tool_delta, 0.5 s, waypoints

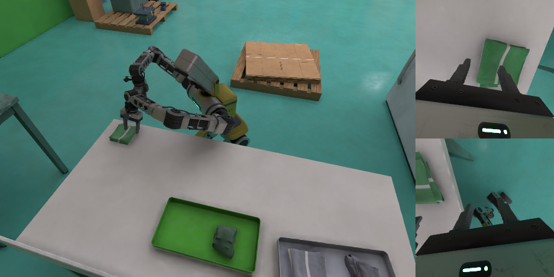R -400 915 1158, 0 100 0, 12 0 99, 55. L -438 954 945, -18 96 -23, -95 -11 31, 62. Base. Camera 1822, 0 74 68, 100 0 0

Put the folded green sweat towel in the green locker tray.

L485501549501500496485
